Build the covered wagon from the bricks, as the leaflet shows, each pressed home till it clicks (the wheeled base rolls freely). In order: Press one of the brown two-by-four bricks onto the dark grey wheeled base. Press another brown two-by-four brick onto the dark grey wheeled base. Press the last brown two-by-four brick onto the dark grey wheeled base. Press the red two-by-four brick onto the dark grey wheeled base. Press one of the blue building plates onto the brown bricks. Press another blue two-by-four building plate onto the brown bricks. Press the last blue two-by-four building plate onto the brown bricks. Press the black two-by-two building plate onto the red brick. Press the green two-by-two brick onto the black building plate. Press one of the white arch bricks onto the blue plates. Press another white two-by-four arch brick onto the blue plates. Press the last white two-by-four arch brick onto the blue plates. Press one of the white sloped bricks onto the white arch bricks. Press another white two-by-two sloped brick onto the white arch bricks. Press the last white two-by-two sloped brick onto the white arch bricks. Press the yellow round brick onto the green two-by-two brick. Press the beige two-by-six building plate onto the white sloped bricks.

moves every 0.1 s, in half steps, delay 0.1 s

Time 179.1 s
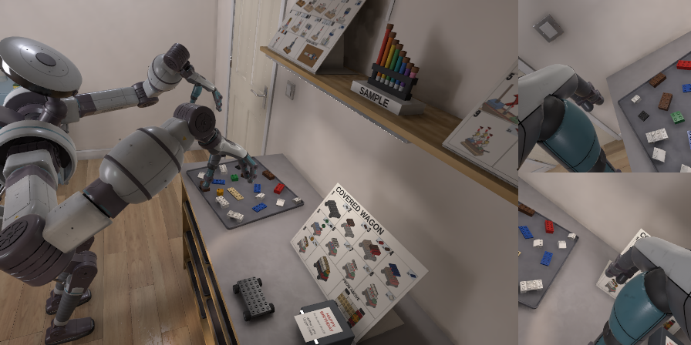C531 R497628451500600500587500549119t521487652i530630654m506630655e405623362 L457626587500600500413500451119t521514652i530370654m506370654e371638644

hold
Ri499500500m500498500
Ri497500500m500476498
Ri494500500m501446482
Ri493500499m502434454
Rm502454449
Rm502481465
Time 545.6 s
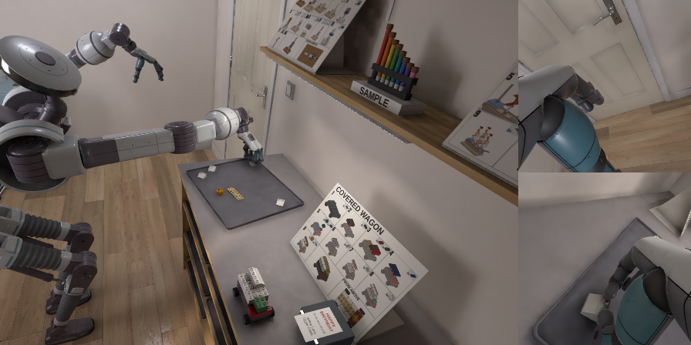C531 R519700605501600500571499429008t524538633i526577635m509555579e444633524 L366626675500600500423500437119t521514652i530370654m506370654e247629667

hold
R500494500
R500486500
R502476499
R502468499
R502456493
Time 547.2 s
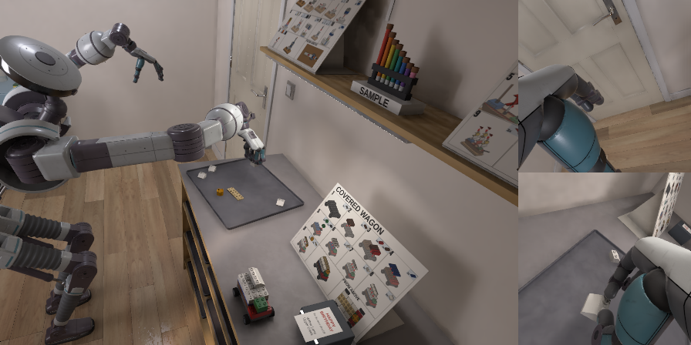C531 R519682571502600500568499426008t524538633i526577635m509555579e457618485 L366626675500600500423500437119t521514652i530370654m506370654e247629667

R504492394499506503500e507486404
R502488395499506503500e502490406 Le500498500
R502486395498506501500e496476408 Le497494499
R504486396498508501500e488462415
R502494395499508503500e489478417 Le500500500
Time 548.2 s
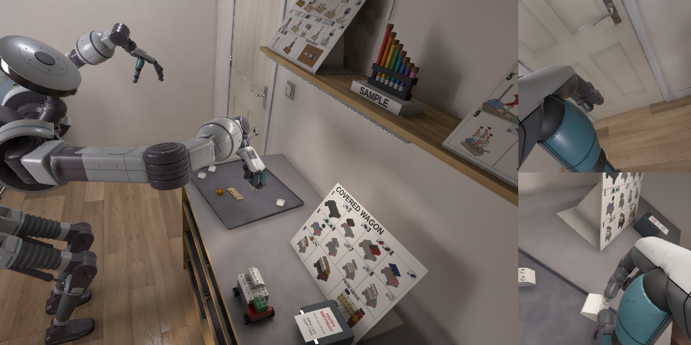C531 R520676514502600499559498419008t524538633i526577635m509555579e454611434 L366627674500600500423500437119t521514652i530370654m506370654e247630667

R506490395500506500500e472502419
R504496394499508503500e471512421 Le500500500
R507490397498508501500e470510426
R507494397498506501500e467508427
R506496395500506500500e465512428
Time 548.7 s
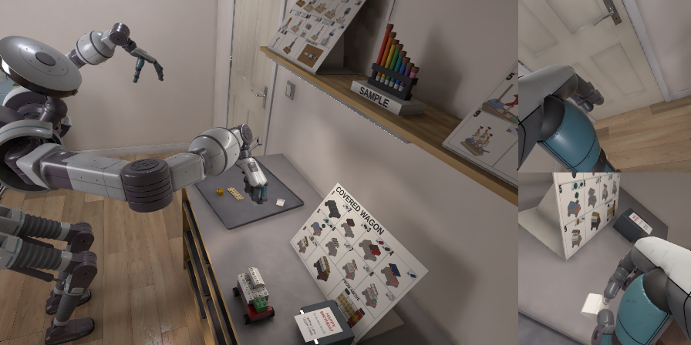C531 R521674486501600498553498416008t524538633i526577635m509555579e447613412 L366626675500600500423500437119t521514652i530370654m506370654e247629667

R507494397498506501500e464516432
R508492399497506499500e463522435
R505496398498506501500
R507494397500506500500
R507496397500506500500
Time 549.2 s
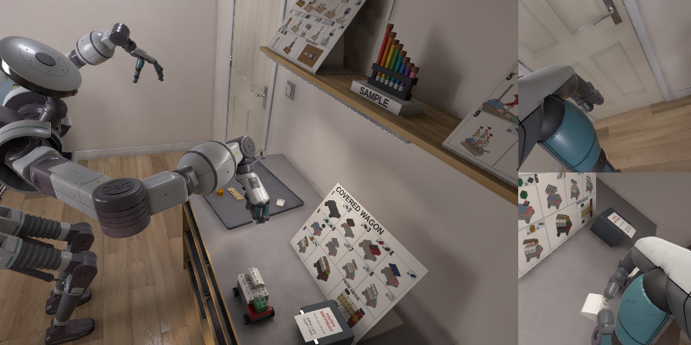C531 R523673458501600498549498413008t524538633i526577635m509555579e437618393 L366627675500600500423500437119t521514652i530370654m506370654e247630667

R509498397499506498500e459518447
R509498397497506499500e461514452
R511496396498506501500e462518454
R511496396500506500500e461520457
R511498396e462518461
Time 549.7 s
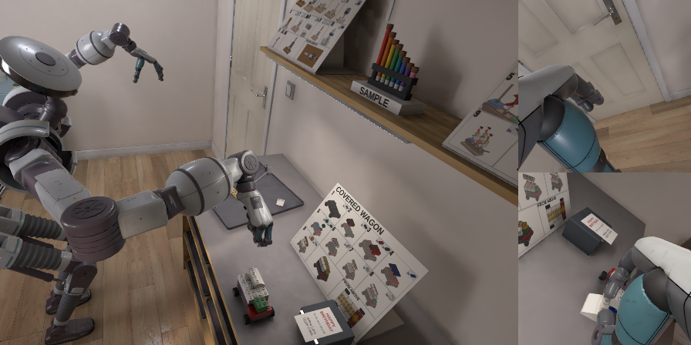C531 R525672430500600498544498410008t524538633i526577635m509555579e427624380 L366626675500600500423500437119t521514652i530370654m506370654e247629667

R511496398497504499500
R511492402497504499500
R507502410499504498500
R506510423
R505526445
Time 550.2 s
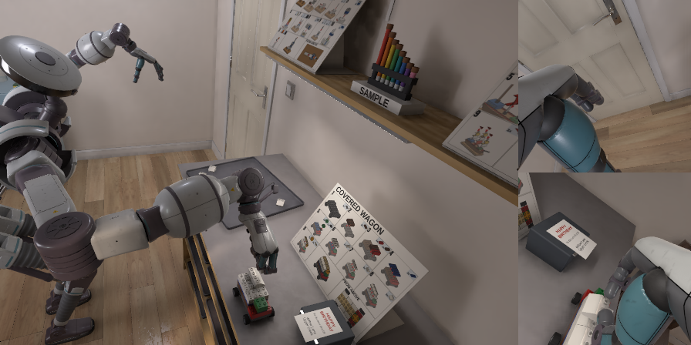C531 R528671404500600498541498409008t524538633i526577635m509555579e418629371 L366626675500600500423500437119t521514652i530370654m506370654e247629667

R503538469497502499500
R501540487
R499534496
R497522499500500500500
R499514498
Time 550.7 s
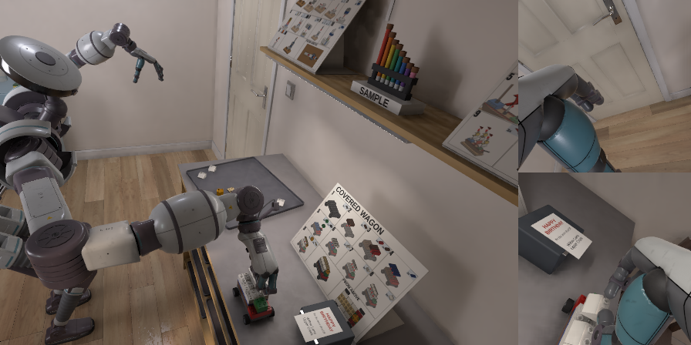C531 R528679395501600497540497408008t524538633i526577635m509555579e415632368 L366627675500600500423500437119t521514652i530370654m506370654e247629667

R500506500
hold
hold
hold
R500502500
R501504502501500497500
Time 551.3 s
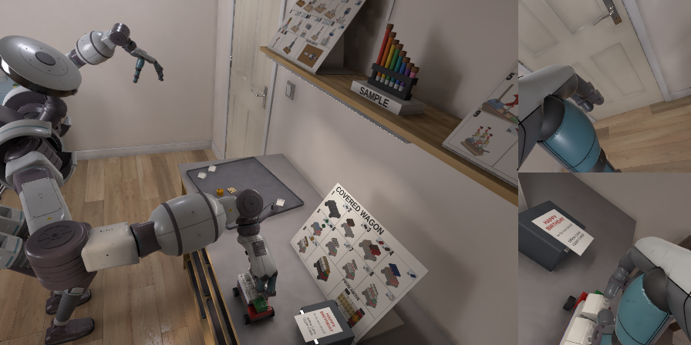C531 R528681395501600497540497408008t524538633i526577635m509555579e415632368 L366626675500600500423500437119t521514652i530370654m506370654e247629667

R500506504
R498506505501500497500
R499506503502500499500
R500504500502500499500
R500502500
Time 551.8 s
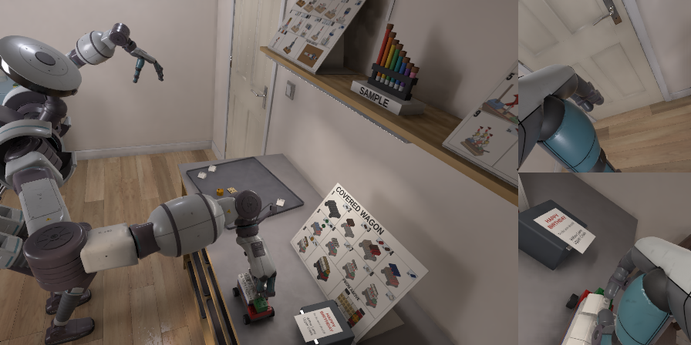C531 R528683396502600498540497408008t524538633i526577635m509555579e414632367 L366626675500600500423500437119t521514652i530370654m506370654e247629667

hold
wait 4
R500502500
R500504500
R500504500
R500504500
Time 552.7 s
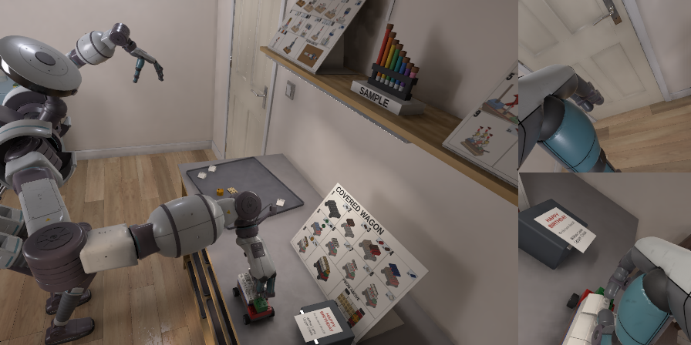C531 R528683396503600498540498408008t524538633i526577635m509555579e414633367 L366626675500600500423500437119t521514652i530370654m506370654e247629667

R500504500
R500504500
R501504502
hold
R500500500
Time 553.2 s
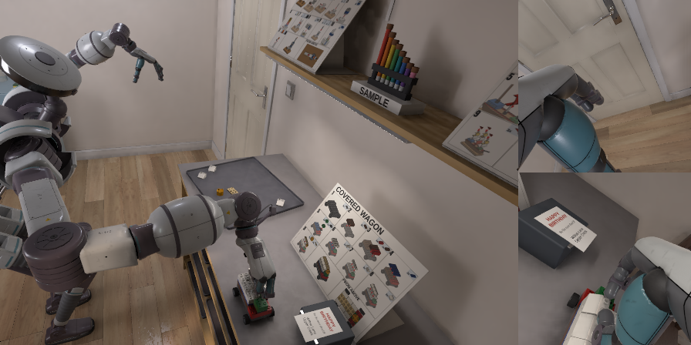C531 R528684396503600499540498408008t524538633i526577635m509555579e414633367 L366626675500600500423500437119t521514652i530370654m506370654e247629667

hold
hold
hold
hold
hold
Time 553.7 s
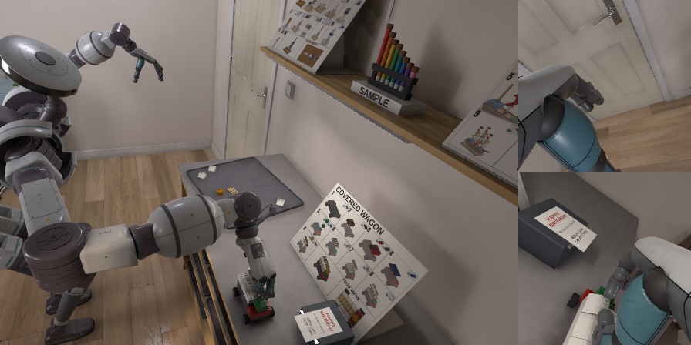C531 R528684396503600499540498408008t524538633i526577635m509555579e414633367 L366626675500600500423500437119t521514652i530370654m506370654e247629667

Rt501504499i501495498m500501500
Rt500501500i500498500
Rt500499500i500501500m500499500
Rm500499500
Rt500499500i500502500
Rt500499500
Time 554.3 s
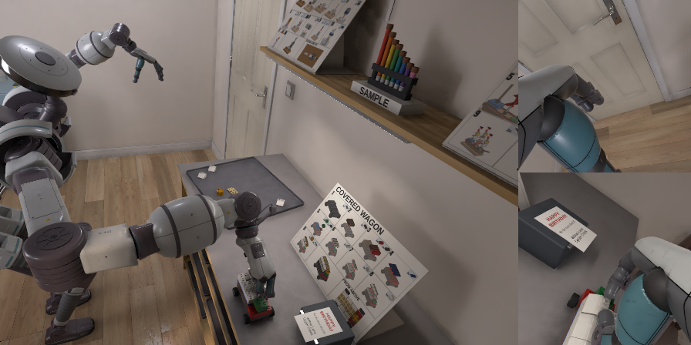C531 R528684396503600499540498408008t524538633i526578635m509555579e414633367 L366626675500600500423500437119t521514652i530370654m506370654e247629667

hold
Rt500499500
R500498500
R502492499
R502490499m500500504
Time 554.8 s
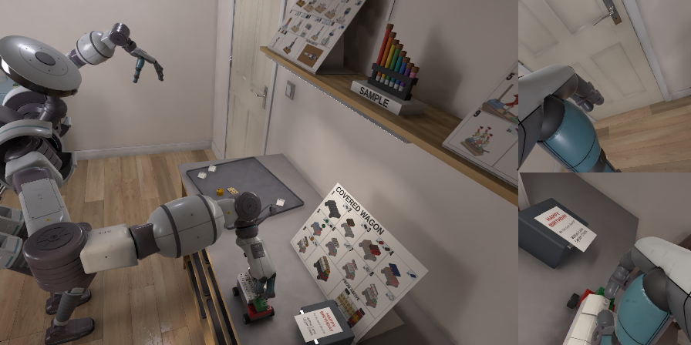C531 R528684396503600498540498408010t524537633i526579635m509555579e414633367 L366626675500600500423500437119t521514652i530370654m506370654e247629667

R501490502t500501500i500499500m500500514
R499494503498500501500t500505500i500495500
R501498502496500501500
R501500502496500501500t500504500i501495500
R501500502496500501500t500503500i501495500
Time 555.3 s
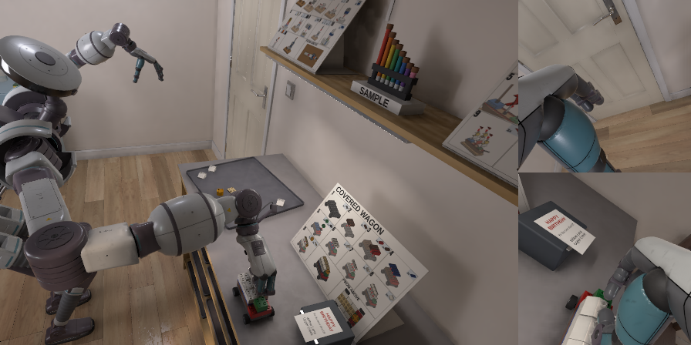C531 R528682397502600497540497408004t524540633i527575635m509554592e414632368 L366626675500600500423500437119t521514652i530370654m506370654e247629667

R501500502
Rt500503500i500498500
Rt500503500
Rt500500499i500498499
Rt500499500i500499500
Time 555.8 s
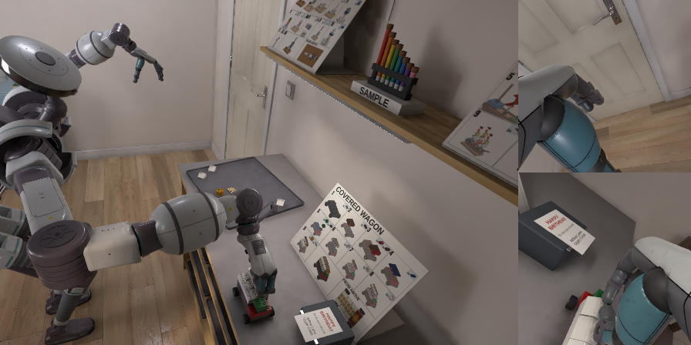C531 R528682397502600496540495408000t524545633i527570635m509555593e415632368 L366626675500600500423500437119t521514652i530370654m506370654e247629667

Rt500499500
Rt500502500i500499500m500500498
R502504499t500501500i500501500m499500500
R503510501t500502500
R501514502m500500501
R501514502
R500516500t500499500
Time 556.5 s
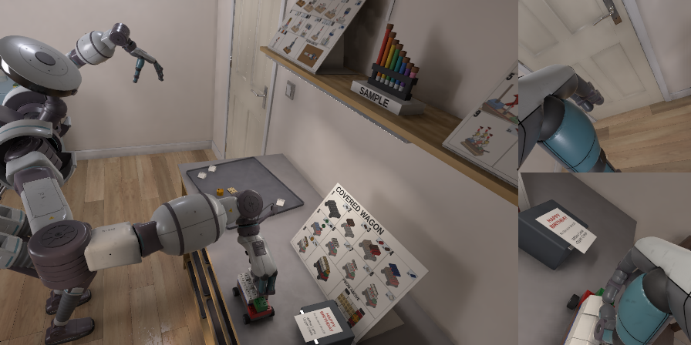C531 R529683397502600496540495408000t524546633i527570635m508555592e415632368 L366626675500600500423500437119t521514652i530370654m506370654e247629667

R501518497t501501500i500499500m500500499
R501518497m500500496
R502518499i500499500
R502522499m500500496
R501522497
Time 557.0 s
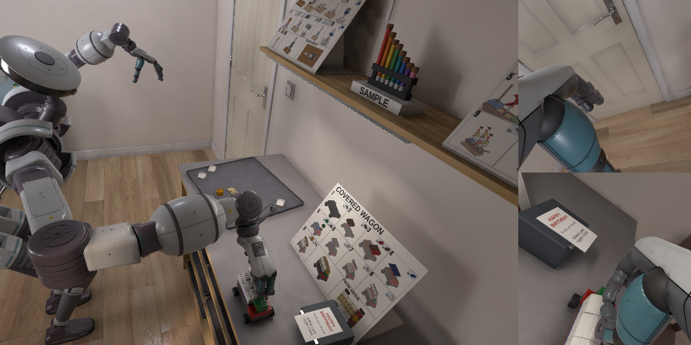C531 R529684397502600496540495408000t524547631i528569634m509555589e415632368 L366627675500600500423500437119t521514652i530370654m506370654e247629667

R501522497
R501524497m500500498
hold
R500524496
R500526496
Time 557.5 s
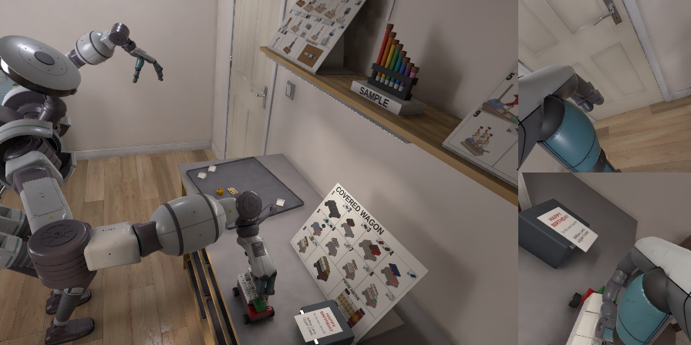C531 R529685397503600496540495408000t524548630i528569633m509555586e416632369 L366627675500600500423500437119t521514652i530370654m506370654e247629667

hold
hold
hold
hold
R500528496
R501530497
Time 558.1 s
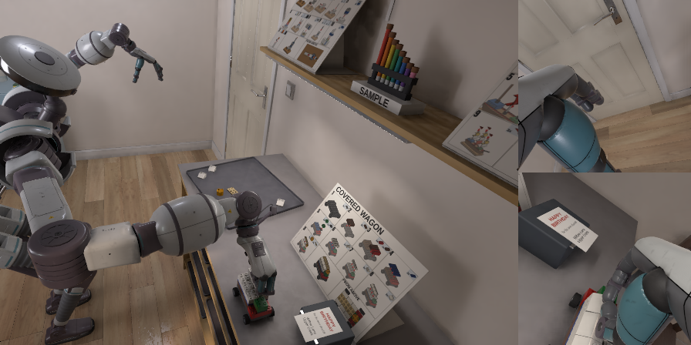C531 R529685397503600496540495408000t524549630i528568633m509555586e415632369 L366627675500600500423500437119t521514652i530370654m506370654e247629667

R503532497
R502534495
hold
R498534494
hold
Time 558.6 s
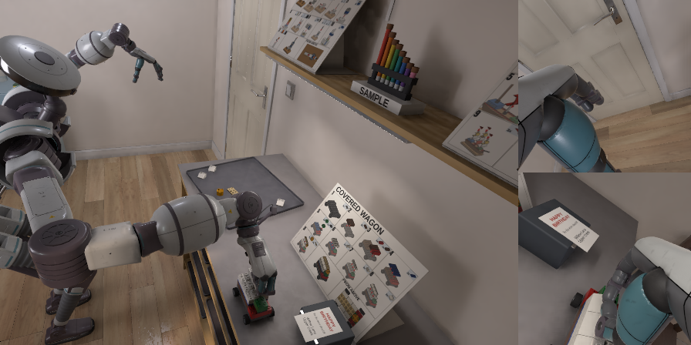C531 R529685398503600496540495408000t524549630i528568632m509555586e416632369 L366627675500600500423500437119t521514652i530370654m506370654e247629667

R500536494
hold
hold
hold
hold
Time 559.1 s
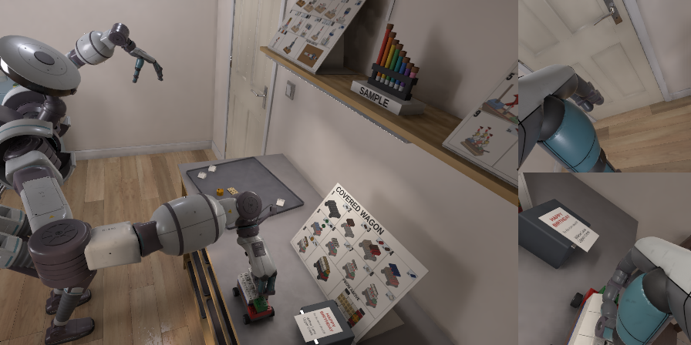C531 R529685398503600496540495408000t524549629i528568632m509555586e416632369 L366627675500600500423500437119t521514652i530370654m506370654e247629667

R500538494
hold
hold
hold
R502514495501500502500
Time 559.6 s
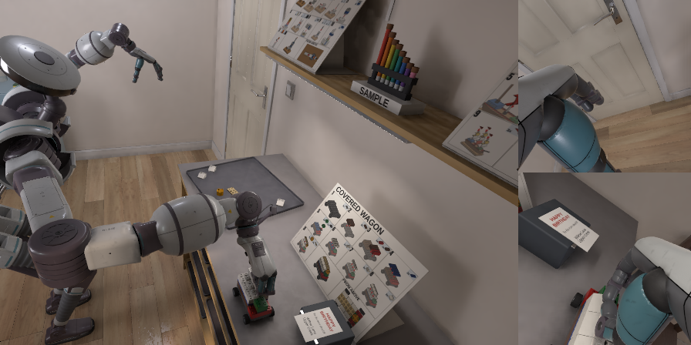C531 R529685398503600496540495408000t524549629i528568632m509555586e416632369 L365627675500600500423500437119t521514652i530370654m506370654e247629667

R499516492499502503500
R499510492
R497500497
R497488499501500502500t499497503i499502502m500500502
R497482499t499496502i499503502m500499504
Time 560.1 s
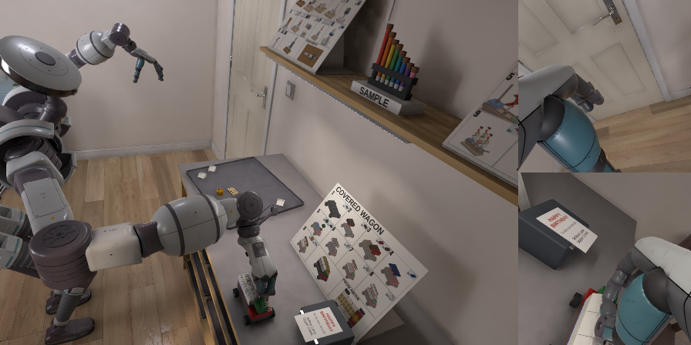C531 R529685397502600495539495408000t525548631i528568634m509555586e416633369 L366627675500600500423500437119t521514652i530370654m506370654e247629667

R499484498t499496501i499504501m500498505
Rt500497500m500499504
Rm500500503
Rm500501502
hold
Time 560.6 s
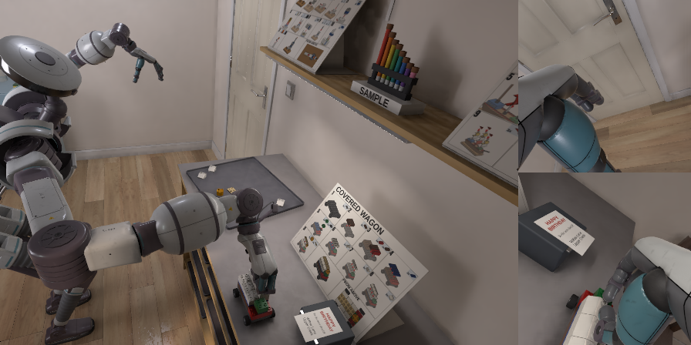C531 R529682397502600495539495408000t524544633i527573635m509553591e415632369 L366626675500600500423500437119t521514652i530370654m506370654e247629667

hold
R500494500
R501488502
R501478502
R500470504
R498468522500498500500
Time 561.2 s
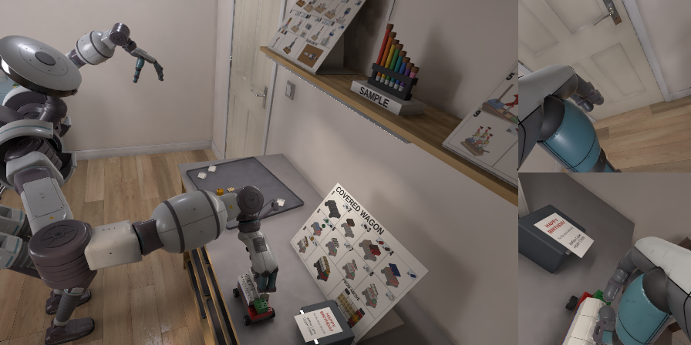C531 R529679397502600495539495408000t524543633i527573636m509554593e416632369 L366626675500600500423500437119t521514652i530370654m506370654e247629667

R495472544500494500500
R493484569500492500500
R492498582500490500500t500498500i500502500
R492504595500488500500t500497501i500503500e524484525
R492502601500484500500t500499500i500501500e529480528
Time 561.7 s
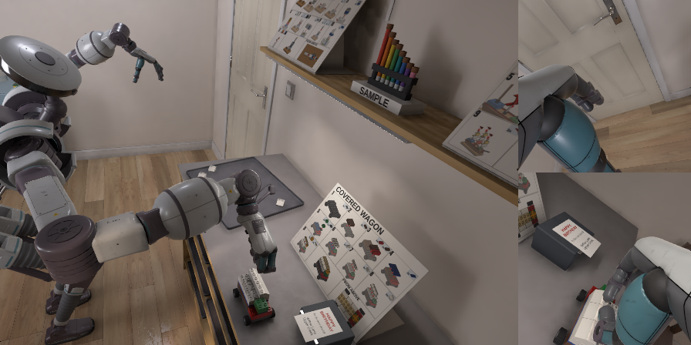C531 R527674410503600496544495411000t524543633i527573635m509554593e419630372 L366626675500600500423500437119t521514652i530370654m506370654e247629667

R492502605500482500500t500496500i499504500e530484529
R490508606501482502500t500499500i500501500e534488534
R494508605501482502500t500496500i499504500e535486538
R498506603501480502500t500497500e533486537
R498506605501478502500e533486539
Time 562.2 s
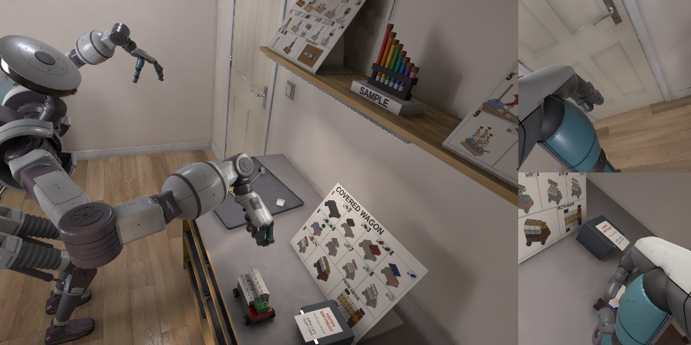C531 R525675438503600495558494419006t524539633i526577636m509554593e427626380 L366626675500600500423500437119t521514652i530370654m506370654e246629667

R501506606502478499500e536486544
R507508606502478499500
R513512604500478500500
R521510603502476499500
R524510600502476499500e536486557
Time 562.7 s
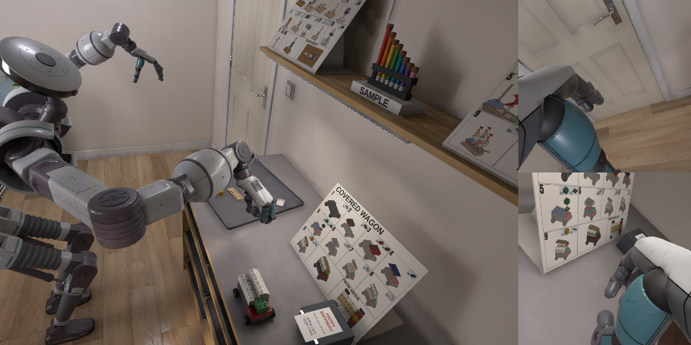C531 R527677467504600496573494432010t524537633i526580636m509554593e438622393 L366626675500600500423500437119t521514652i530370654m506370654e247630667

R528510598502478499500
R531512597502478499500
R537518595502478499500
R543520593502478499500e532496569
R546518590502480499500 Le500500500
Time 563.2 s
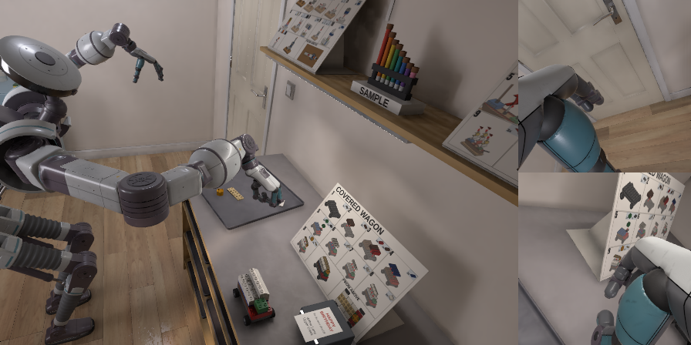C531 R534680493504600497586495449010t524537633i526580636m509554593e448621410 L366627675500600500423500437119t521514652i530370654m506370654e247629667

R547516587501482497500
R550516588501482497500
R551526588501484497500
R549526582501486497500
R542530568501488497500
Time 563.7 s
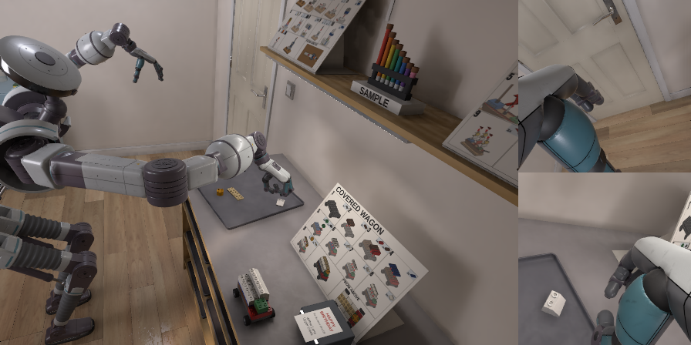C531 R547686517504600498593496464010t524537633i526580636m509554593e456621432 L366626675500600500423500437119t521514652i530370654m506370654e247629667

R528538547501490497500e510516545
R514546527501494497500e505514526
R506544511
R505536502501498497500
R504522499
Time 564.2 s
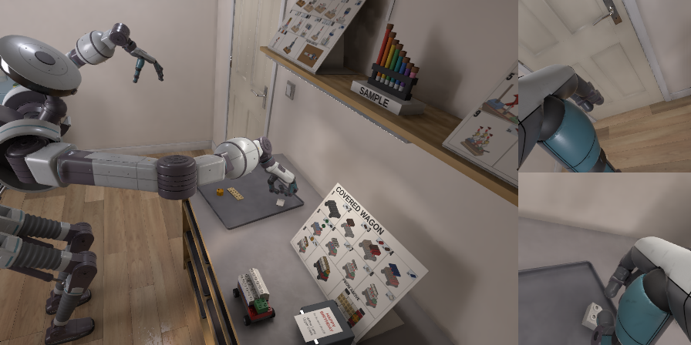C531 R553696529504600498596495471010t524537633i526580636m509554593e459626444 L366627675500600500423500437119t521514652i530370654m506370654e246629667

R500514500
hold
hold
hold
hold
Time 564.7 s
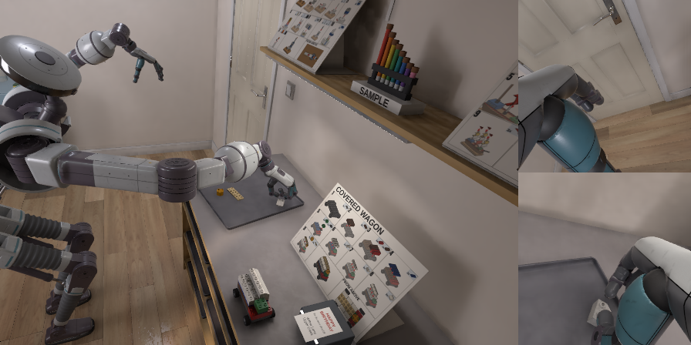C531 R554699530505600498596495472010t524537633i526580636m509554593e459628444 L366626675500600500423500437119t521514652i530370654m506370654e246629667

hold
R502504499
R500506500
R500508500
R500508500
R500508500
hold
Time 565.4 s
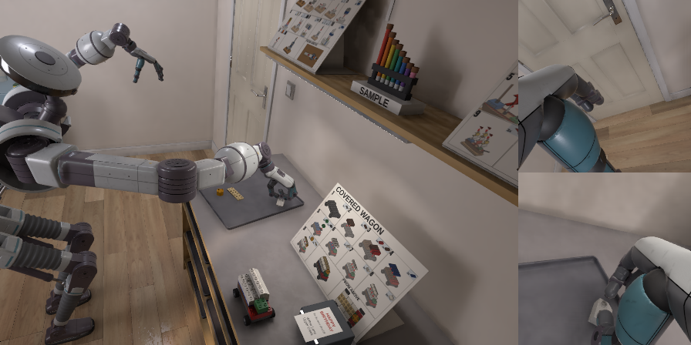C531 R554701530505600498596495472010t524537633i526580636m509554593e459629444 L366626675500600500423500437119t521514652i530370654m506370654e246629667

R498504501
hold
R500504500
hold
R500504500
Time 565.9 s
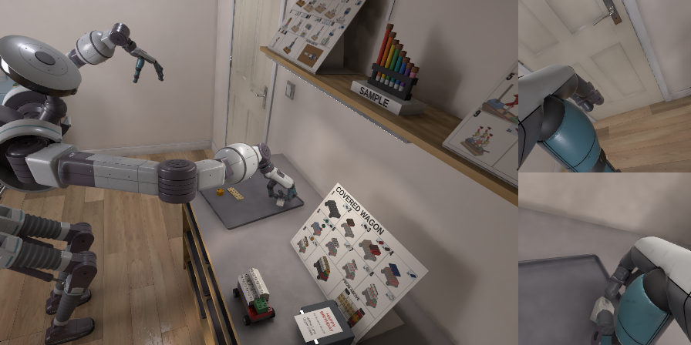C531 R554702530505600498596495472010t524537633i526580636m509554593e459629444 L366626675500600500423500437119t521514652i530370654m506370654e246629667

R500504500
R500504500
R500504500
hold
R500504500
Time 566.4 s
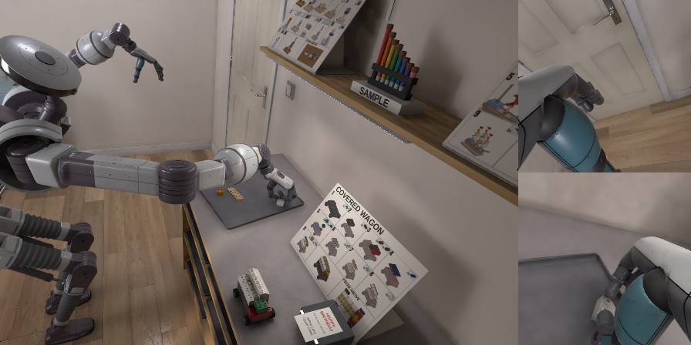C531 R554703530505600498596495472010t524537633i526579635m509554593e459630444 L366626675500600500423500437119t521514652i530370654m506370654e246629667

R500500500
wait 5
Rt500505500i500496500
Rt500506500i501495500
Ri501495500
Rt500501499i500498499
Rt501503498i501496497m500500498
R500504500m500500496
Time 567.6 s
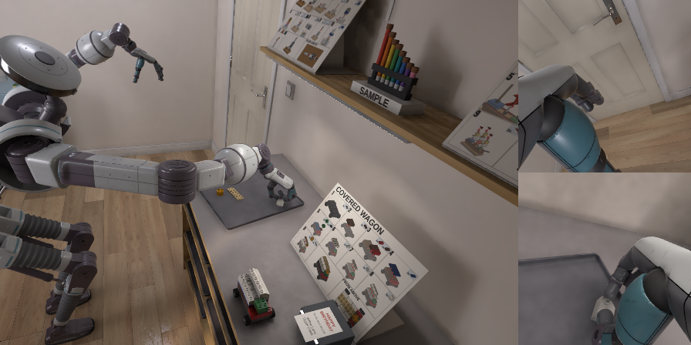C531 R554703530505600498596495472007t524539634i526578637m509554593e459630444 L366626675500600500423500437119t521514652i530370654m506370654e246629667

Rt501505498i501495498
Rm500500496
Rt501506498i501494498m500500496
hold
Rm500500496
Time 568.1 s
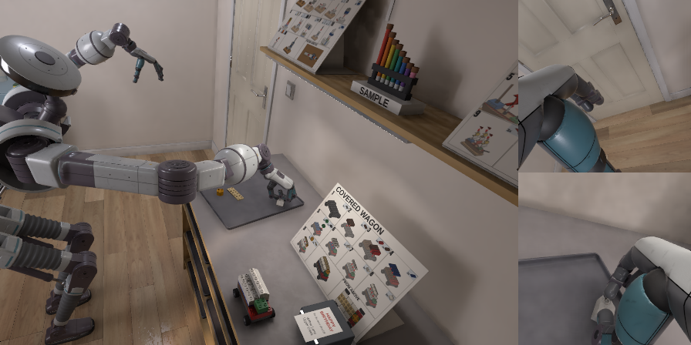C531 R554703530505600498596495472007t524539633i526578636m509554587e459630444 L366626675500600500423500437119t521514652i530370654m506370654e246629667

hold
Rm500500496
hold
Rm500501497
hold
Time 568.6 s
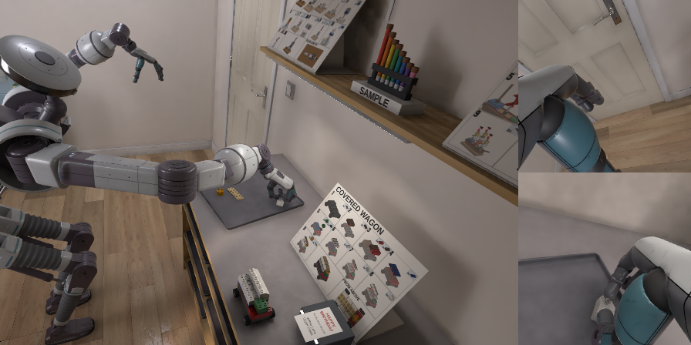C531 R554703530505600498596495472007t524539633i527578636m509554581e459630444 L366626675500600500423500437119t521514652i530370654m506370654e246629667

hold
R500498500
R500496500
R502494499
R502490499
R501488502
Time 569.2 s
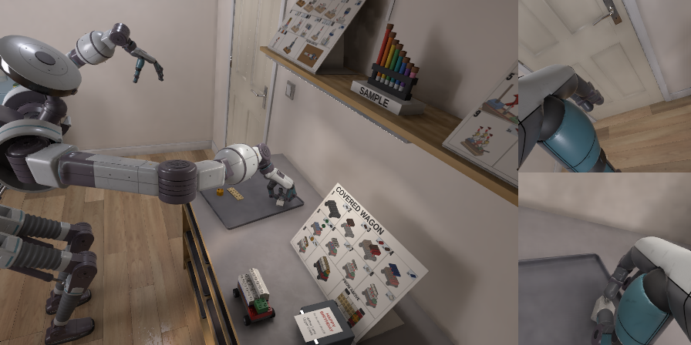C531 R554702530505600498596495472007t524539633i527578636m509555579e459629444 L366627675500600500423500437119t521514652i530370654m506370654e246629667

R501490502
R500494500
hold
R500500500
hold
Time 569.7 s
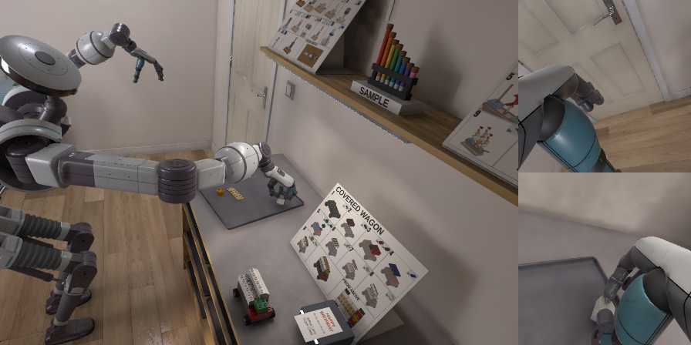C531 R554700530505600498596495472007t524539633i527578636m509555579e459629444 L366626675500600500423500437119t521514652i530370654m506370654e246629667

hold
R500494500
R500488500
R499476498
R499468496
R497456492500502500500
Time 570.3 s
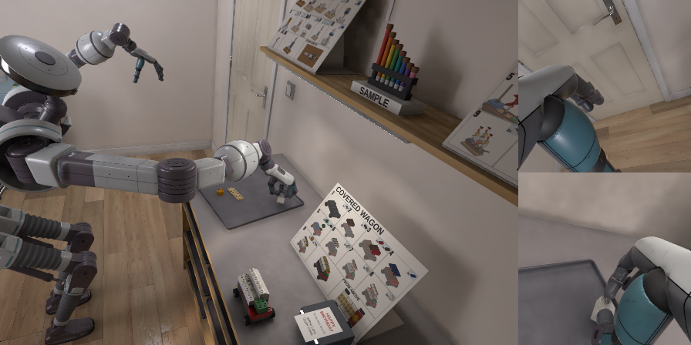C531 R554697530505600498596495472007t524539633i527578636m509555579e459628444 L366627675500600500423500437119t521514652i530370654m506370654e246629667

R492450484501504502500e494472483
R484450468501508502500
R475454450500510500500
R464466430500512500500
R459474417500516500500e478486423
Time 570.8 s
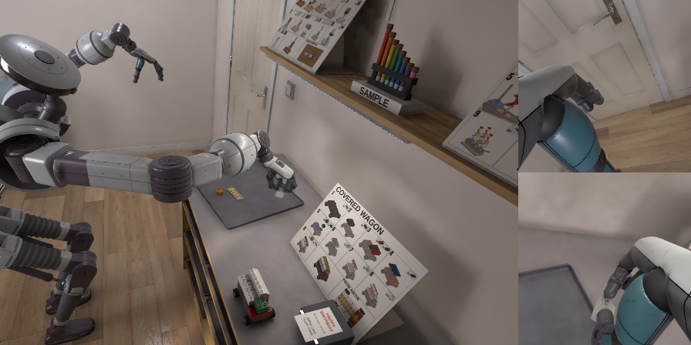C531 R549684521505600499594495466007t524539633i527578636m509555579e457622436 L366627675500600500423500437119t521514652i530370654m506370654e246629667

R456482410499518503500e476488424
R456484410499518503500e473492427
R454484408499520503500e471496427
R454484408499522503500e470500430
R455486406499524503500e469502433
